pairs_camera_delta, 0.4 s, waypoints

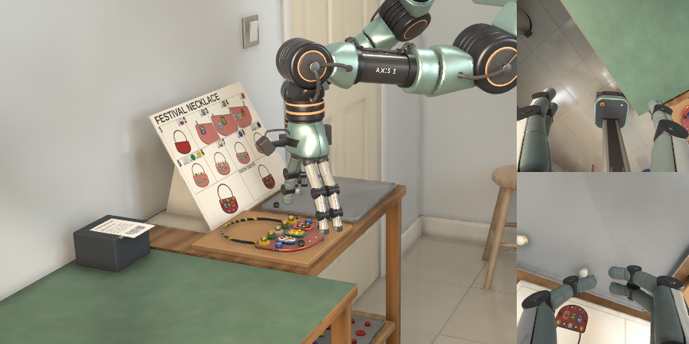R 103 33 2158, 5 96 28, -3 28 -96, 15, tips 0 -16 129, 12 15 131, -12 15 130. L 79 59 1363, 4 96 29, -41 -25 88, 126, tips 0 75 145, 12 -74 147, -12 -74 147. Base. Camera 699, -4 -96 -29

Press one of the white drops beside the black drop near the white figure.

R: position x=-4 y=+2 z=+36 rotation rx=+0.3 ry=-0.1 rz=+0.1 grip=+1 thumb thumb_x=+0 thumb_y=-1 thumb_z=+0 index index_x=+0 index_y=-1 index_z=+0 middle middle_x=+0 middle_y=+0 middle_z=+0 | L: position x=+0 y=+0 z=+0 | base forward=+0 left=+0 turn_left=+0.0
